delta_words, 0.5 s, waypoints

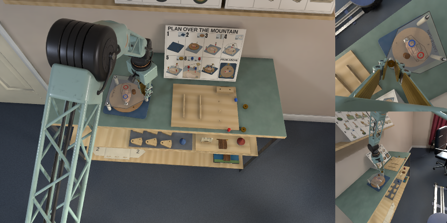R -102 1104 682, 1 100 0, -71 0 70, 25. Base. Camera 2021, 1 89 46, 100 -1 0

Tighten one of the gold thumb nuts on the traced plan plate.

R right 0 cw 14 close 7 B500500500
